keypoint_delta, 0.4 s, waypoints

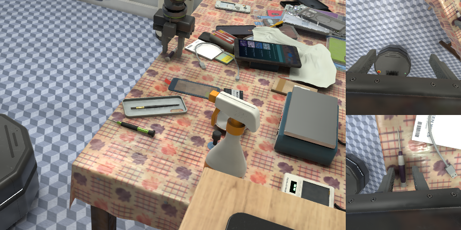R 58 602 1070, 5 99 12, 94 0 -35, 36. L -113 380 1251, 0 100 0, 43 0 -90, 110. Camera 623, 6 62 78, 100 -10 0

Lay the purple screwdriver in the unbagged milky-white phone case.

R498504501533499489465499515 L500500500500500500500500500
